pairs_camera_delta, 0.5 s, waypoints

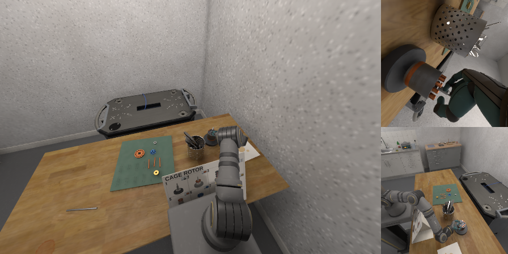R 188 29 952, -10 -38 92, -99 8 -8, 7, tips 15 25 91, 15 53 92, 6 36 58. Base. Camera 817, 0 -71 -71

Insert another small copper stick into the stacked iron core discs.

position x=+0 y=-17 z=-18 grip=+1 thumb thumb_x=+0 thumb_y=+0 thumb_z=+0 index index_x=+0 index_y=+0 index_z=+0 middle middle_x=+0 middle_y=+0 middle_z=+5 | base forward=+0 left=+0 turn_left=+0.0
